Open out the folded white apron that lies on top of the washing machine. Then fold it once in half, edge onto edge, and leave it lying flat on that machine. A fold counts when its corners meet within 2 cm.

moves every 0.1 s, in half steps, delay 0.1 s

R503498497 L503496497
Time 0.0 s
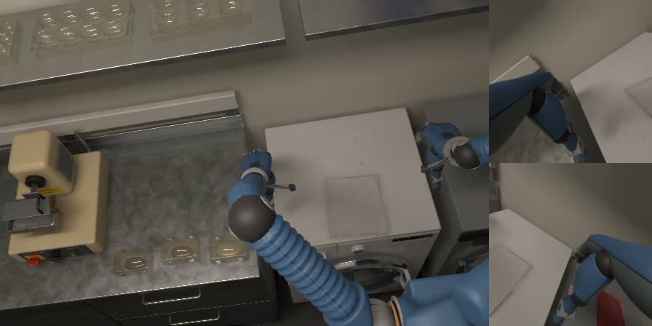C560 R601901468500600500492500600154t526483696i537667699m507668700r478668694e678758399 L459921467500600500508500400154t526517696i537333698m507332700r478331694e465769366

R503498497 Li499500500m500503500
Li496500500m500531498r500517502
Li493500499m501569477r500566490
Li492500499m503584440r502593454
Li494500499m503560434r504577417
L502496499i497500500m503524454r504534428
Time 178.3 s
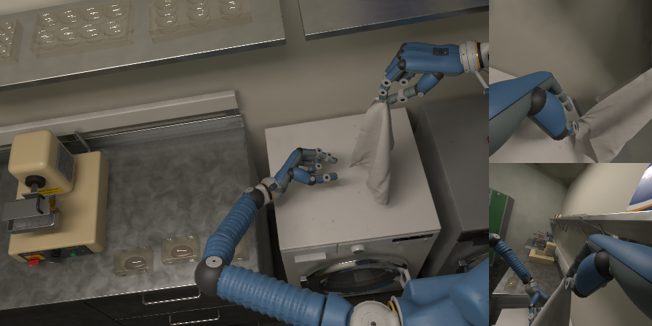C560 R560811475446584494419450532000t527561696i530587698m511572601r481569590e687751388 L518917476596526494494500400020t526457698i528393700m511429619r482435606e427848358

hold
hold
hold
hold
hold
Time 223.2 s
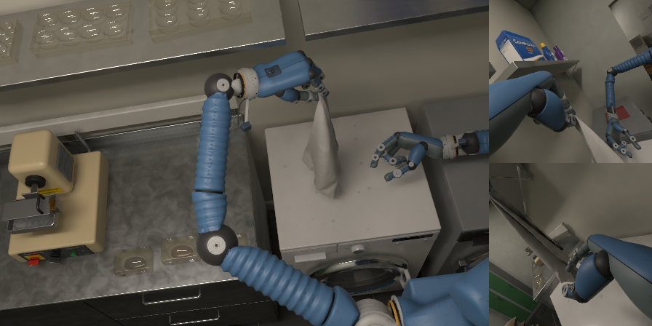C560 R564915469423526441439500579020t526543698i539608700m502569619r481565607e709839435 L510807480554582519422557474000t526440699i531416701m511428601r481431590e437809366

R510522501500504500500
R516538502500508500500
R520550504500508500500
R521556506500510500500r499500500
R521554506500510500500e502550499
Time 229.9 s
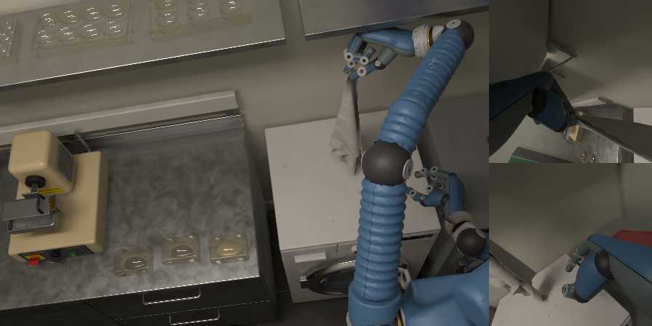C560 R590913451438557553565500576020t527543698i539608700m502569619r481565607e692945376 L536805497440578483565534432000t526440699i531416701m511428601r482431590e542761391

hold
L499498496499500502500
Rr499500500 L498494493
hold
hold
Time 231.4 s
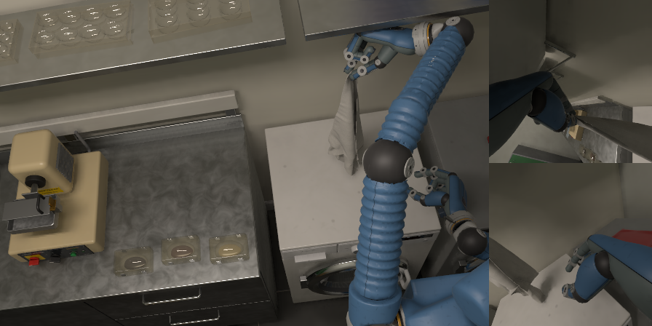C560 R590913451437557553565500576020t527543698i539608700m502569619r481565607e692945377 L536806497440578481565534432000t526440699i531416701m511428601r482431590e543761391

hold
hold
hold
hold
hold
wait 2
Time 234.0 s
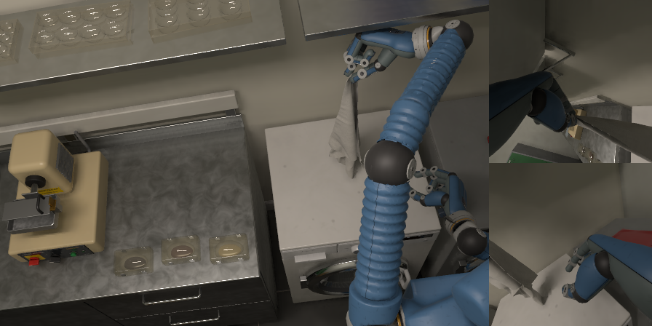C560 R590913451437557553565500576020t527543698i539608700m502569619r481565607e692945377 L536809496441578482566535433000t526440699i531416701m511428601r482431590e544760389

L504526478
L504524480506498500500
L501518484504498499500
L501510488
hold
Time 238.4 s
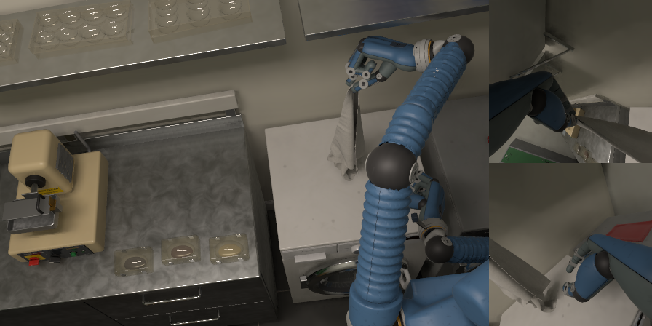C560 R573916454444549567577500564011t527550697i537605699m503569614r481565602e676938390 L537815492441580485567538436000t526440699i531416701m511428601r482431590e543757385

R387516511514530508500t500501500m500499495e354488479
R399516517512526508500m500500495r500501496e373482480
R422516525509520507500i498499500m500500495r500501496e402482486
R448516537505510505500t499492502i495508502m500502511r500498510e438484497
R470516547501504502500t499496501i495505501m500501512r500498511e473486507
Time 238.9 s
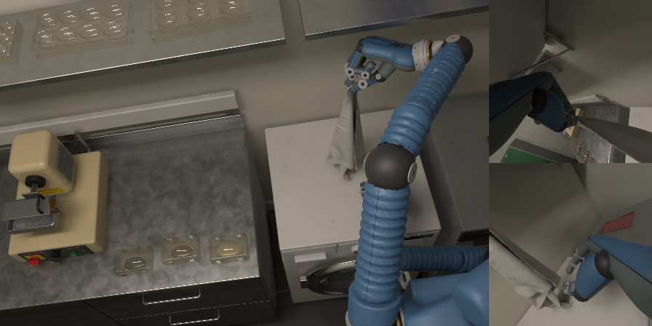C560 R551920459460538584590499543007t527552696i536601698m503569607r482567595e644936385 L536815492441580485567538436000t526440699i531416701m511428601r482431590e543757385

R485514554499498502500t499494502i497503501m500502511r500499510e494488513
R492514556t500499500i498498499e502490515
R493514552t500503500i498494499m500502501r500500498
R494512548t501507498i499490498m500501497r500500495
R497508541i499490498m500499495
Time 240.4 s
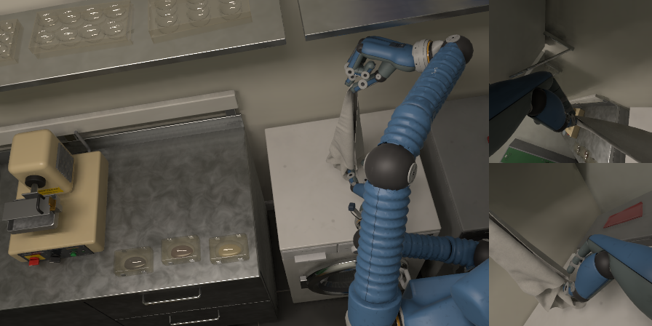C560 R544925476461537584591500542015t526546698i534607700m502567612r482565601e640932389 L536815492441580485567538436000t526440699i531416701m511428601r482431590e543757385

Rm500502506r500500503
Rm499501504r500500503
Ri499496499m499502504r500500503
hold
hold
Ri499496500
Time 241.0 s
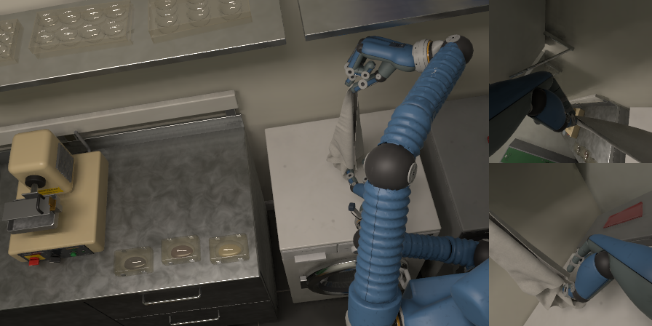C560 R544925476461537584591500542018t526544698i535610701m501566616r481565606e640932389 L536815492441580485567538436000t526440699i531416701m511428601r482431590e543757385

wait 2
Rm500502502
Ri499495499
Rm500502503
Rm500502502r499500500
hold
Rm500503503
Rm500502502
Rt501505500i498495499m501503504
hold
Rt500505500
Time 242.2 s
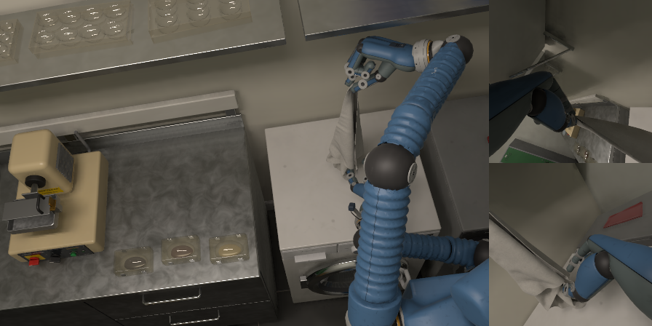C560 R544925476461537584591500542015t526548698i536610701m502567616r480565606e640932389 L536815492441580485567538436000t526440699i531416701m511428601r482431590e543757385

Rt500504500
Rt500504500i499495500
Rt500504500r501500500
Rt500504500i499500499
Rt500504500
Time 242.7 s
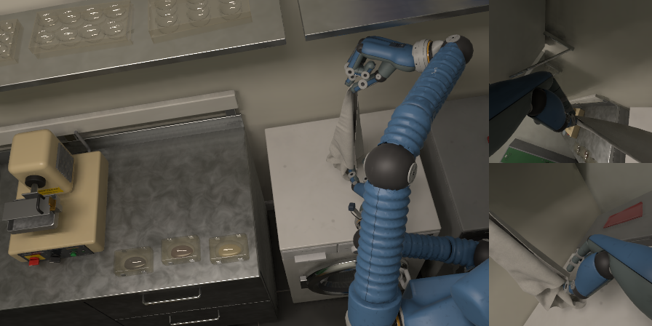C560 R544925476461537584591500542010t527554698i536611701m502567617r481565606e640932389 L536815492441580485567538436000t526440699i531416701m511428601r482431590e543757385

Rt500504500m501503503
Rt500504500i498501500
Rt500504500i498501500
Rt499504500i498501500
Rt499504500i498500499
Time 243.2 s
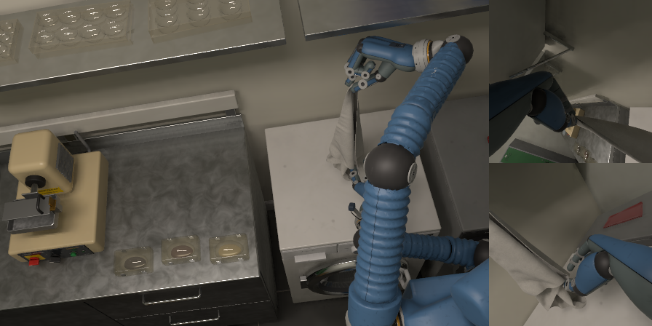C560 R544925476461537584591500542006t527560698i536615700m503569618r481565606e640932389 L536815492441580485567538436000t526440699i531416701m511428601r482431590e543757385

Rt500504500i498505499
Rt500504500
Rt500500499i499503500
Rt500502499i499497500m500501498r500500498
Rt500502500i499500500m500501501r501500500
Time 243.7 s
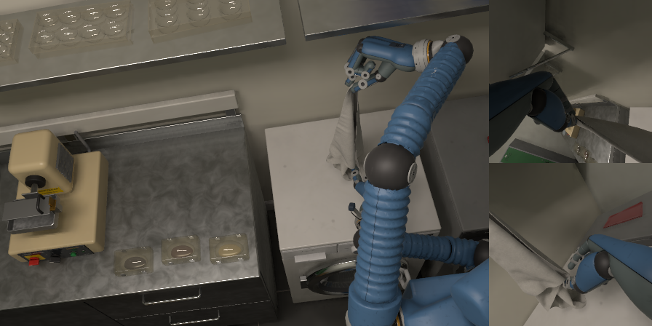C560 R544925476461537584591500542005t526564697i535620700m503570618r481565606e640932389 L536815492441580485567538436000t526440699i531416701m511428601r482431590e543757385

Rt500501501i497500500m501501502
Rt500501500i496500500m503500502r500500501
Rt500503500i496499500
Ri496498500m503501501
Rm502501501
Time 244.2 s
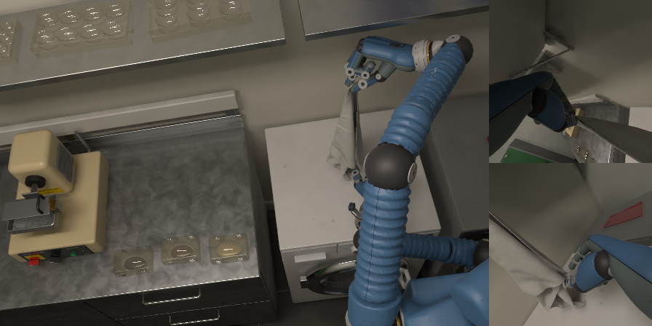C560 R544925476461537584591500542003t527567698i531622700m506569619r482565606e640932389 L536815492441580485567538436000t526440699i531416701m511428601r482431590e543757385

Rt500502500i498497500m502501501
Ri498497500m502501501
Ri498497500
Ri498496500
Ri499496500
Rt499497500i499495500
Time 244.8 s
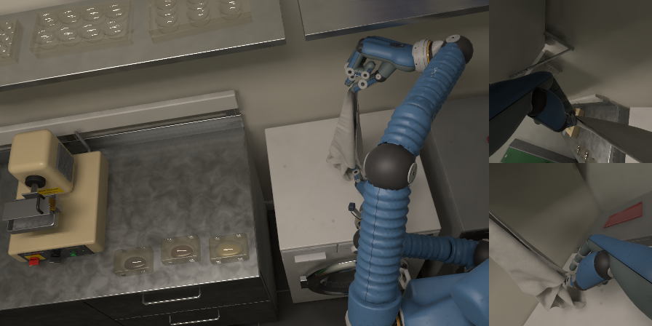C560 R544925476461537584591500542000t527569698i528620700m509570619r481565606e640932389 L536815492441580485567538436000t526440699i531416701m511428601r482431590e543757385

Ri500495500
Ri500494500
Ri500494500
Rt500503500i500493500m501500501
Ri500493500
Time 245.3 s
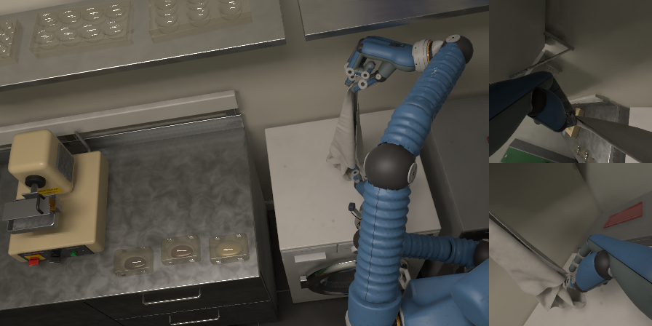C560 R544925476461537584591500542000t526566698i528613700m509570619r481565606e640932389 L536815492441580485567538436000t526440699i531416701m511428601r482431590e543757385

Ri500493500
Ri500493500
Ri500493500
Ri500493500
Ri501493500
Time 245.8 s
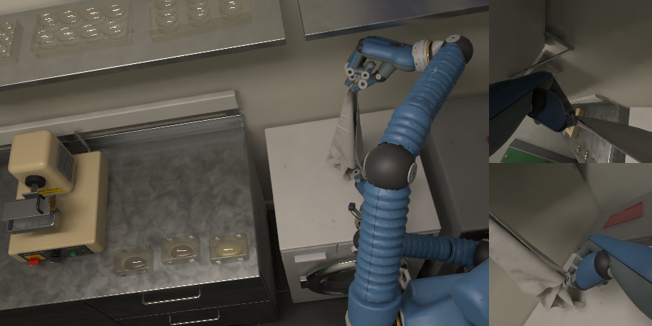C560 R544925476461537584591500542000t526569698i529602701m510570620r481565606e640932389 L536815492441580485567538436000t526440699i531416701m511428601r482431590e543757385

Ri501493500
Ri501493500
Ri500493500
Ri500492500
Ri501491499
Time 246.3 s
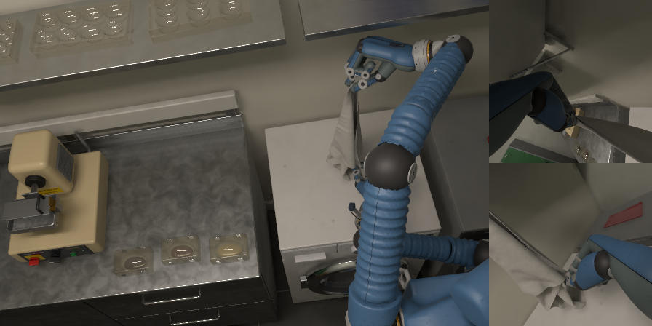C560 R544925476461537584591500542000t526568699i529593701m510570620r481565606e640932389 L536815492441580485567538436000t526440699i531416701m511428601r482431590e543757385

hold
Rt501507498i502491497m500500498r500500499
Rt501511497i502489497m500499495r500500495
Rt501512496i502488496
Rm500499495r500500495
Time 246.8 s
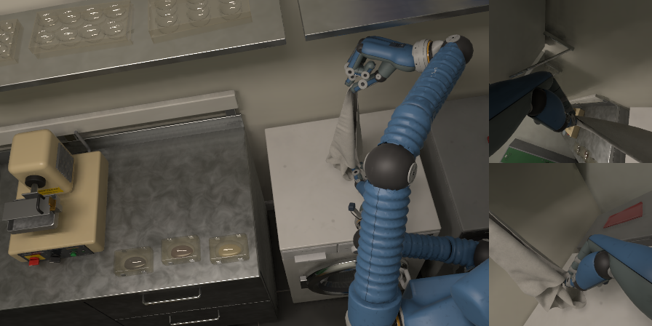C560 R544925476461537584591500542000t526566699i530590702m510569617r481565603e640932389 L536815492441580485567538436000t526440699i531416701m511428601r482431590e543757385

Rm501500495r500500495
Rm501500495
Rm500500495r500501496
Rm500500495r500501496
Rm500500495r500501496
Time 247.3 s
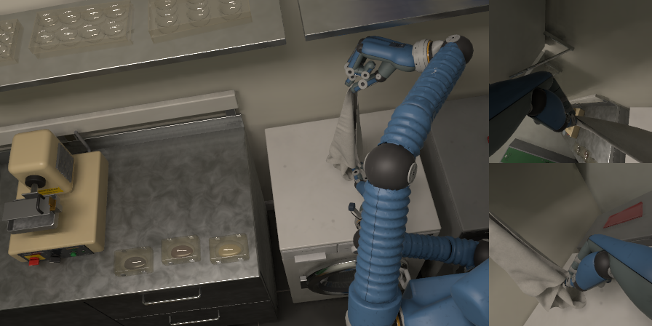C560 R544925476461537584591500542000t526567699i530590701m511569608r481566595e640932389 L536815492441580485567538436000t526440699i531416701m511428601r482431590e543757385

Rm500500495r500501496
Rm500501496r500502497
Rm500502497
Rm500502498r500502498
Rm500502499
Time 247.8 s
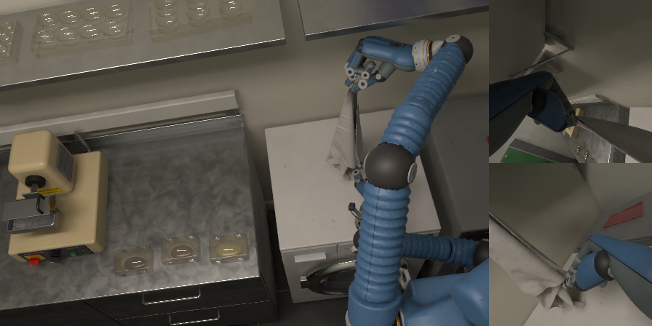C560 R544925476461537584591500542000t526567699i530590701m511571602r481568591e640932389 L536815492441580485567538436000t526440699i531416701m511428601r482431590e543757385

hold
hold
hold
hold
hold
hold
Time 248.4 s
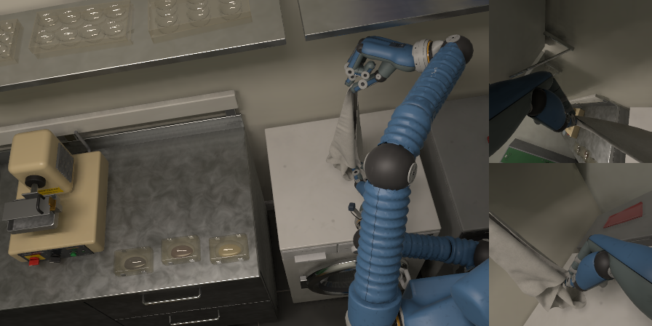C560 R544925476461537584591500542000t526567699i530590701m511572601r481569590e640932389 L536815492441580485567538436000t526440699i531416701m511428601r482431590e543757385

hold
hold
hold
hold
hold
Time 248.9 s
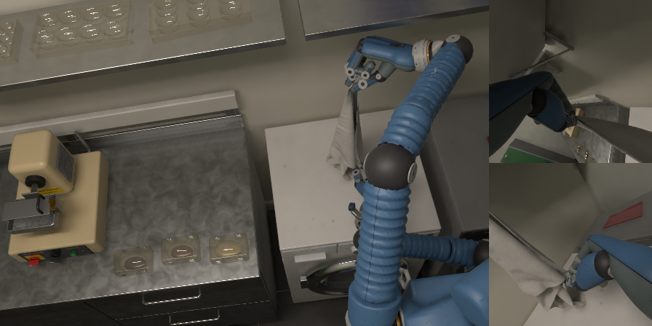C560 R544925476461537584591500542000t526567699i530590701m511572601r481569590e640932389 L536815492441580485567538436000t526440699i531416701m511428601r482431590e543757385

hold
hold
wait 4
R513488491497494497500 L496500486502506499500
R523480486495486495500 L490504476503512497500
R536468477490474491500e572512518 L480508461506522493500
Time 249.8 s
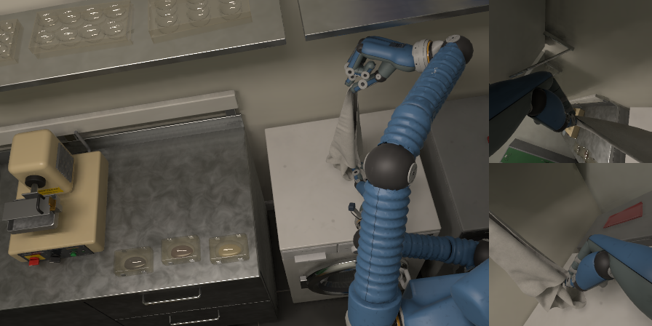C560 R544925476461538584591500543000t526567699i530590701m511572601r481569590e640932389 L536815492441580486567538436000t526440699i531416701m511428601r482431590e543756385

R544458469489466488500 L477510450507528491500
R551452467485462485500 L470512444508534488500e389456429
R554450465488460484500 L469514441506536487500e379464428
R551452467488460482500 L467516443506536485500e373474428
R551452467488460482500 L466518444504534487500e372486430
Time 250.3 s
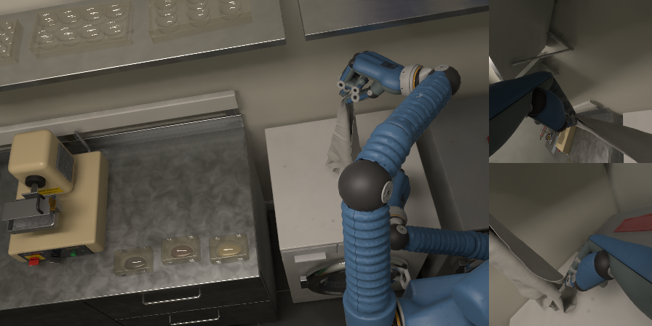C560 R553918469446549568578497563000t526567699i530590701m511572601r481569590e659934395 L530818484444583503553539425000t526440699i531416701m511428601r482431590e524746368

R552452465491460481500 L467518443502534486500e355504440
R552450463491460481500 L467518443502534486500e339526452
R552450463493460479500 L467518443502534486500e335538451
R550450464493460479500 L464518444502534484500
R547448466496460478500 L462518443500534485500
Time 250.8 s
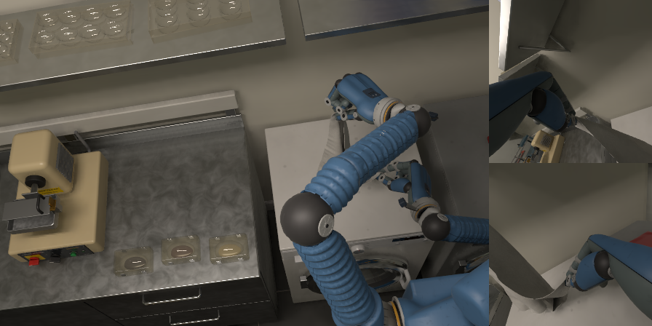C560 R564908460436563544552493585000t526567699i530591701m511572601r481569590e682928403 L523824472456587523532539413000t526440699i531416701m511428601r482431590e485748348

R545444467496460478500e568452540 L460516443498534485500
R540438468498458477500e561444542 L459516440496534484500
R536434469498458479500e564424554 L456516442496534484500
R529434471502460480500e572400567 L458516444496532484500e353622445
R526436474501464482500e576384570 L460514449496530486500e364638461
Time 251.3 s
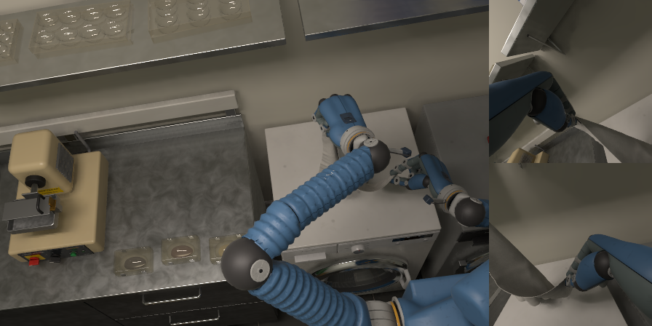C560 R572898452436573525525489596000t526567699i530591701m511572601r481569590e693919411 L516828461471590532513537408000t526440699i531416701m511428601r482431590e459760334

R525440478503466482500e577376564 L462514452495528488500e375648470
R525438478503466482500e580368554 L461514454493528488500e391652473
R526438476503464482500e583360545 L460514451493528488500e404658471
R527434472505464483500e580364533 L459514449493530488500e417664470
R527430470505462483500 L455516446491532487500e429672471
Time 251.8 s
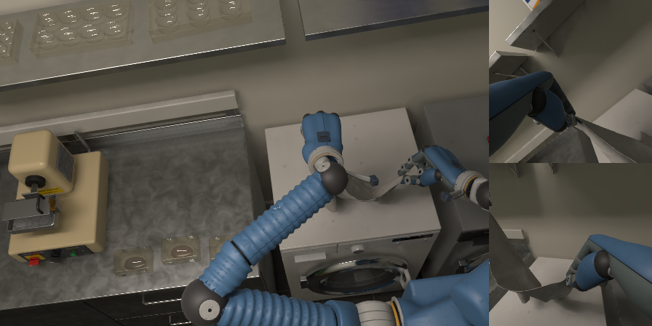C560 R577886446443581511497485599000t526567699i530591701m511572601r481569590e709892424 L508832451488593535495535406000t526440699i531416701m511428601r482431590e432793324

R530428469507460481500 L453516445491534487500e445672476
R530426469509458482500 L451518444489536487500e459662476
R528426468511458482500e552406500 L451518444489536487500e476640474
R528424468513458485500e555396495 L452518443487536488500
R528424467513458485500e565384490 L452518443487534488500
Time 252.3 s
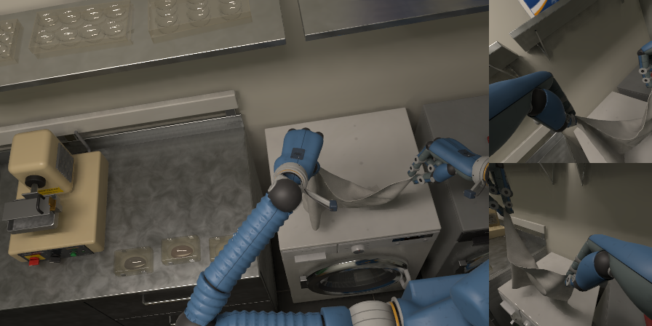C560 R583872439454589501467481592000t526567699i530591701m511572601r481569590e721871427 L499836439505595532474532409000t526440699i531416701m511428601r482431590e420831317

R528426467512458487500e556396485 L452518443484536489500e495566474
R528426467514460487500e549410483 L453520445484536489500e499546475
R528426467515460490500e546416478 L451520444484536491500
R528426467517460492500e540432478 L447522439482538489500e502516484
R528428467517462492500 L450518442484536489500e502518486
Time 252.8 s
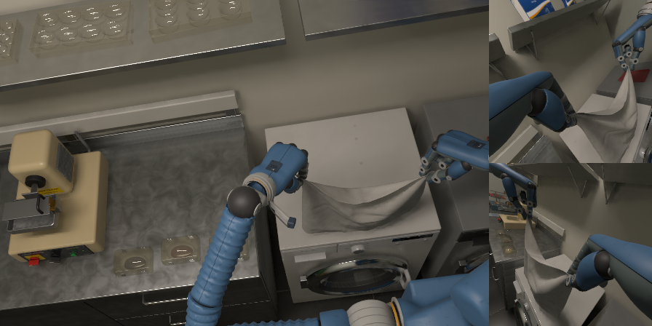C560 R589858432465594499438477575000t526567699i530591701m511572601r481569590e733848424 L490841428520596522454529416000t526440699i531416701m511428601r482431590e419848311

R523438469514468494500e524458482 L461514454486530492500e502508499
R521450477511474497500e524458482 L473510465489524495500e498498508
R514470487e517466484 L486504477490516499500
R508482494502492501500
hold
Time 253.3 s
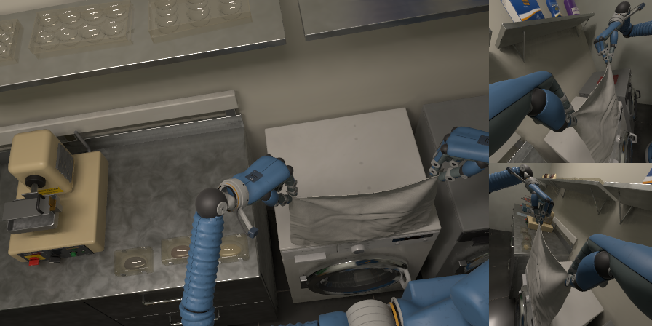C560 R594846427470595502422474556000t525567699i530590701m511572601r481569590e740836420 L482845418530595510438527426000t526440699i531416701m511428601r482431590e420853308

R502496499 L501496498
hold
hold
hold
hold
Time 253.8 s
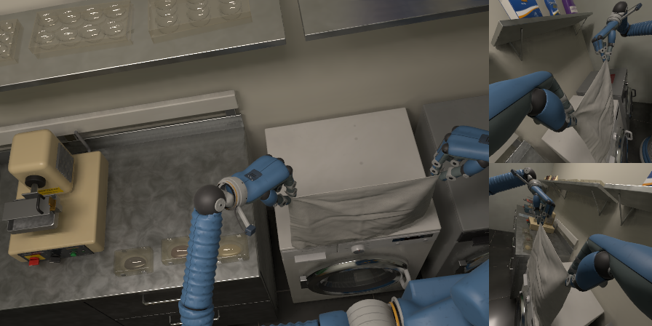C560 R594846426469595501421474555000t525567699i530590701m511572601r481569590e740836419 L482845417529595507437525426000t526440699i531416701m511428601r482431590e420851308

hold
hold
hold
hold
hold
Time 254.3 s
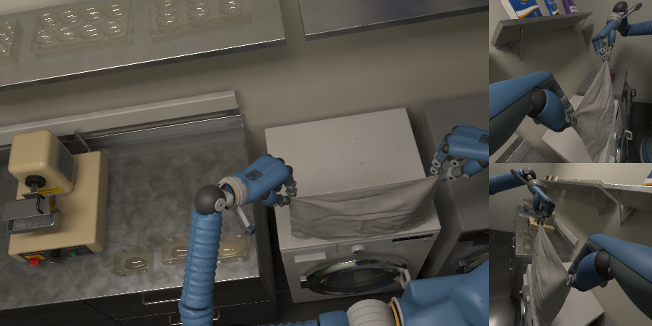C560 R594846426469595501421474555000t525567699i530590701m511572601r481569590e740836419 L482845417529595507437525426000t526440699i531416701m511428601r482431590e420851308

hold
hold
hold
hold
hold
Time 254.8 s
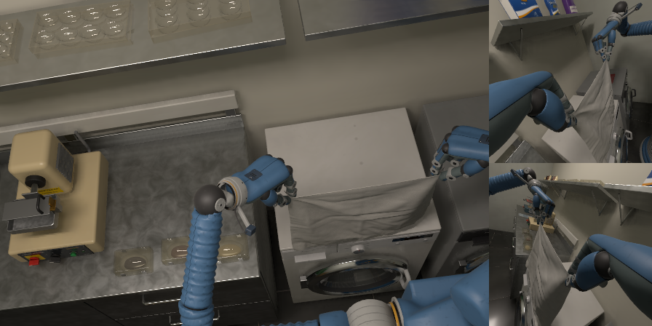C560 R594846426469595501421474555000t525567699i530590701m511572601r481569590e740836419 L482845417529595507437525426000t526440699i531416701m511428601r482431590e420851308

hold
hold
hold
hold
hold
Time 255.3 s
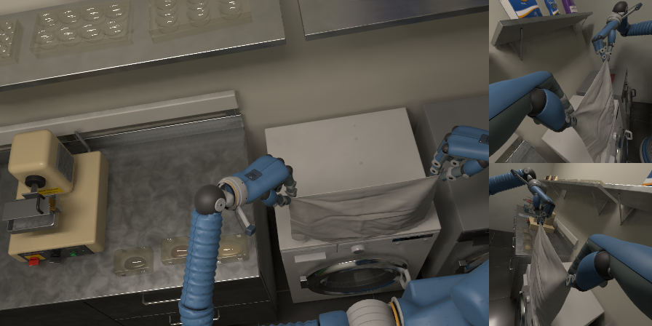C560 R594846426469595501421474555000t525567699i530590701m511572601r481569590e740836419 L482845417529595507437525426000t526440699i531416701m511428601r482431590e420851308

hold
hold
hold
hold
hold
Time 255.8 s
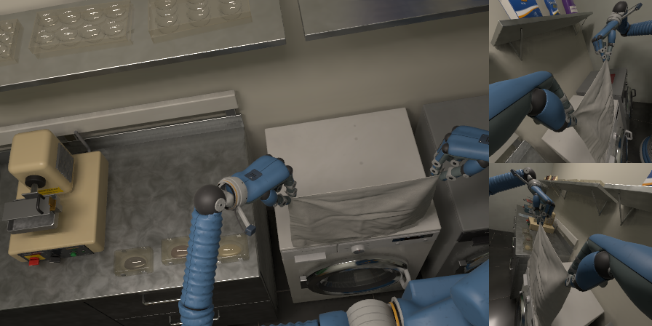C560 R594846426469595501421474555000t525567699i530590701m511572601r481569590e740836419 L482845417529595507437525426000t526440699i531416701m511428601r482431590e420851308

hold
hold
hold
hold
hold
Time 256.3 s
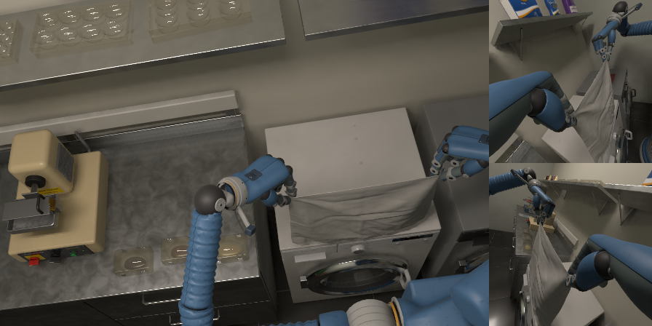C560 R594846426469595501421474555000t525566699i530590701m511572601r481569590e740836419 L482845417529595507437525426000t526440699i531416701m511428601r482431590e420851308

hold
hold
hold
hold
hold
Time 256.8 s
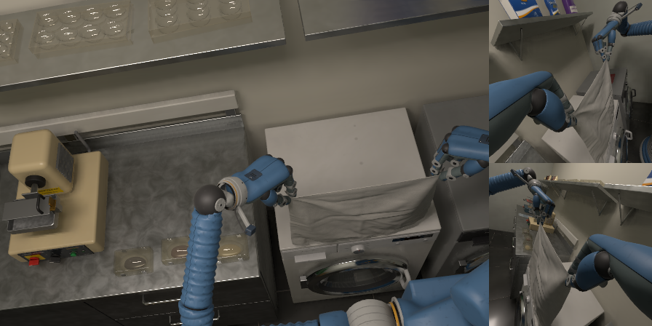C560 R594846426469595501421474555000t525566699i530590701m511572601r481569590e740836419 L482845417529595507437525426000t526440699i531416701m511428601r482431590e420851308

hold
hold
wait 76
R504504485498498501500 L504504485498502499500
R506512473494496500500 L506512471496504499500
R508528459491492502500 L506526456496506501500
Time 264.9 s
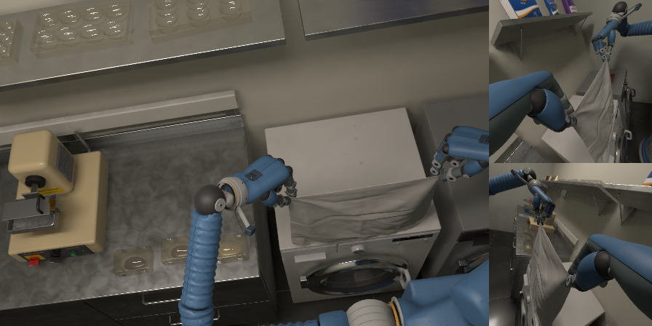C560 R594846426469595500421474555000t525566699i530590701m511572601r481569590e740836419 L482845416529595507437524426000t526440699i531416701m511428601r482431590e420851308

R507540452491492502500 L506538450496508501500
R506564456 L504560455
R506584466498498499500e512550493 L506582466498502499500
R503604482502502499500 L501604482500498500500
R504614495504506499500e509568490 L500614492502494501500
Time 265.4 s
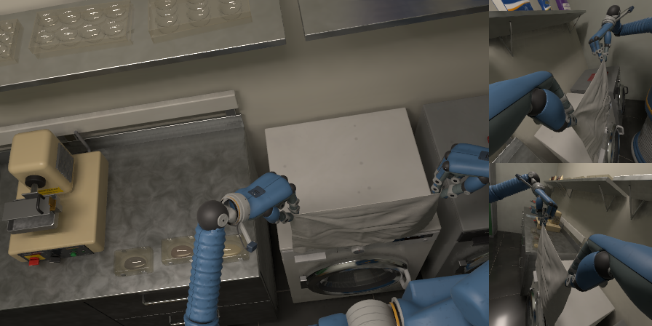C560 R595859417469595496419476553000t525566699i530590701m511572601r481569590e744842417 L483858408529596504435523428000t526440699i531416701m511428601r482431590e421862302

R502616507504508499500e512570489 L500616506502492501500
R501612519502510499500e507570491 L501612519501492502500
R499606539499512498500e502568494 L500604537499492504500
R498602558494514498500e495566495 L499600556499490504500
R499600570492514498500e491564495 L497598568496488505500
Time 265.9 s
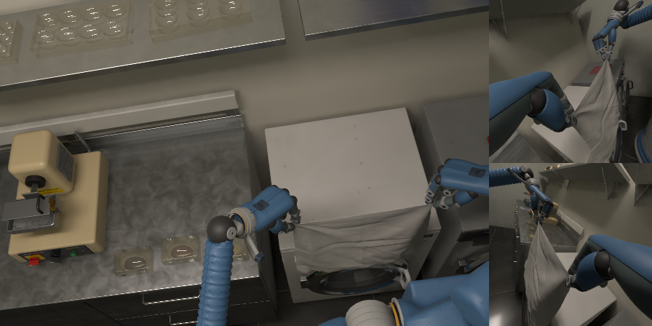C560 R594886423470595499423476559000t525566699i530590701m511572601r481569590e746859414 L482885413528596505439522424000t526440699i531416701m511428601r482431590e425874294

R499598577492514500500e490562493 L496596574496488505500
R498594579492514500500e491560493 L496594574498488506500
R498592580494516500500 L495590576500488506500
R497584584498516499500 L496584580502486507500
R495578590503516497500e475542507 L496576588506486508500
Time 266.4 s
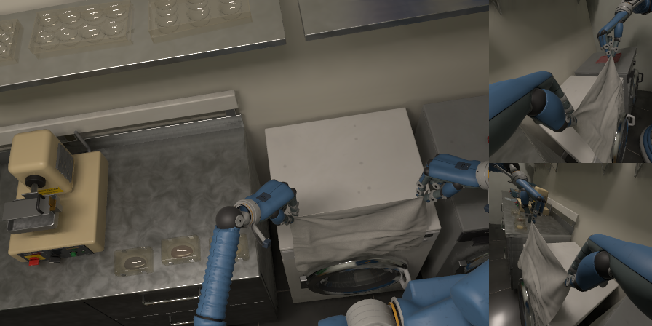C560 R593905438471595494428482567000t525566699i530590701m511572601r481569590e745869413 L481905428525597503443517419000t526440699i531416701m511428601r482431590e423867299

R493566598509516496500e469540512 L495564596510486507500
R494560602514516494500e462538516 L494558602514486508500
R492554606519516493500e459534519 L493554604516484509500
R492552606519516493500e452532522 L495552605517484507500
R490550607519518493500e450532523 L494550607519484507500
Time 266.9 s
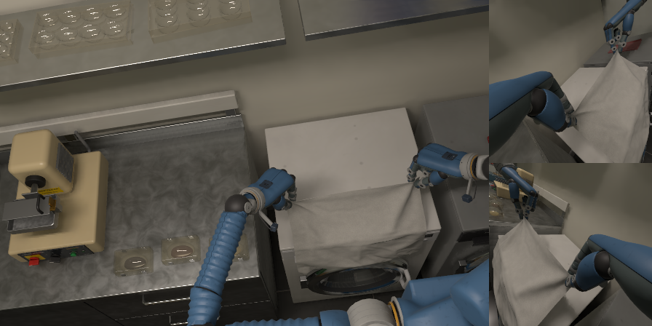C560 R591920460475597503435481573000t525566699i530590701m511572601r481569590e739876415 L479920449520598508450517415000t526440699i531416701m511428601r482431590e419850313

R490550607519518491500e448534522 L494550609518484509500
R490550607519518491500e446534522 L494548609518484509500
R492548608519516493500e444534519 L494546607516484509500
R492544608518516495500e445532518 L494542607517486507500
R492536606517516499500e448530516 L495534605517486505500
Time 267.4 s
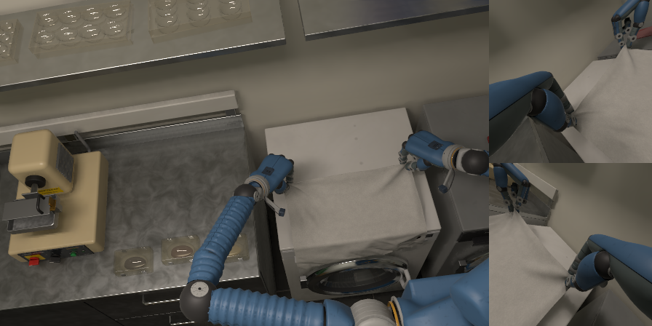C560 R589932484482597516442477578000t525566699i530590701m511572601r481569590e728882420 L477932473513598518458522412000t526440699i531416701m511428601r482431590e422832336

R493528604516516501500e452528513 L495526605516486502500
R495520603515514504500e455528510 L494518602516486501500
R496514601515512506500e456528508 L494514602517488499500
R495512603514512508500e454528508 L494512602518488497500
R496512601516514509500e452526509 L494512602518488497500
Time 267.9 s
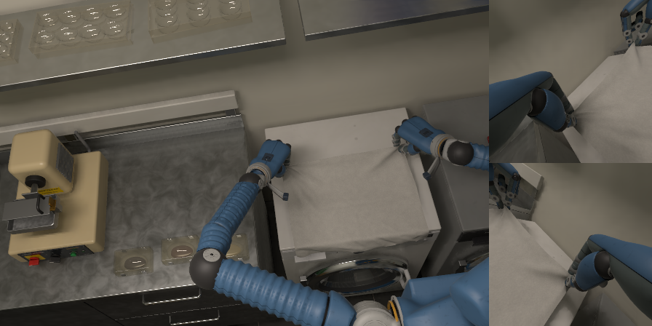C560 R587938506484595525450470581000t525566699i530590701m511572601r481569590e719887423 L475939496511596527465529411000t526440699i531416701m511428601r482431590e428829357

R494512602516514509500e447526510 L494512600516486496500
R495512598515514506500e445526509 L497510599518488497500
R496510594515512506500e441526510 L498510595515488498500
R498508580513510506500e446524507 L496508580515490498500
R498504564511508505500 L498502564513490499500
